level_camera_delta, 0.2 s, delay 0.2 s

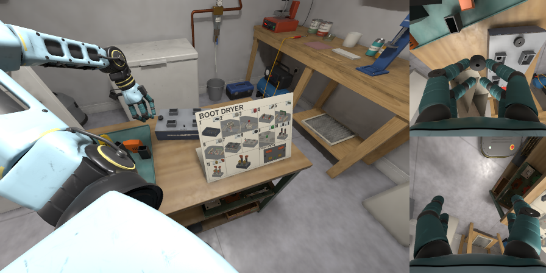R 413 289 -10, 0 100 0, -74 0 67, 112, tips 19 -66 131, 19 66 131, -19 66 131, -19 -66 131. L -231 396 470, 26 97 -1, 5 0 100, 23, tips 19 19 131, 19 -20 131, -19 -11 129, -19 11 129. Base. Head 42 48. Camera 602, 0 75 67, 100 0 0

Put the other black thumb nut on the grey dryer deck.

R499499498500500500500 L499499499500500500485t500494498i500511496m500502499r500498499 B532497500
